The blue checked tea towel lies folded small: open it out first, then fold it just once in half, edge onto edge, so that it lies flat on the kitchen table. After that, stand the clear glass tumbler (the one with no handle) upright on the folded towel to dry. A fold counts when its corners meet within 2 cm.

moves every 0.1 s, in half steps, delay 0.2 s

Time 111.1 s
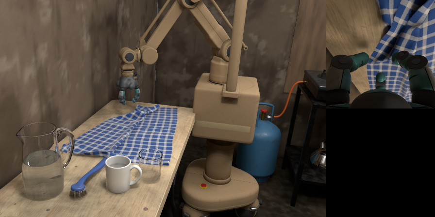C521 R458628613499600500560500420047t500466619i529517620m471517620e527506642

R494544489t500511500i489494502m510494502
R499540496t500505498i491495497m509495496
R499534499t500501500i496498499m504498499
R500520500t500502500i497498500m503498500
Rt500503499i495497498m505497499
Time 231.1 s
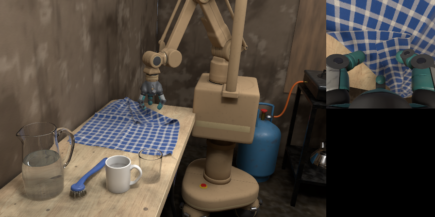C521 R490627596500600500408500538064t500458620i537521620m463521619e541498635

R496524499
R491548497
R490560499
R494554500
R497546500
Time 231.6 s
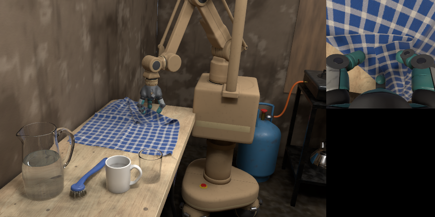C521 R489634596500600500408500538064t500458619i537521620m463521619e538502632

R500538500
R500520500
R500506500
hold
hold
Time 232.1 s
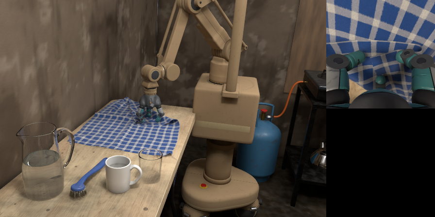C521 R488643596500600500408500538064t500458619i537521620m463521619e531510628

hold
R501500501
R501502501
R500504500
R500506500
R500506500
R500504500
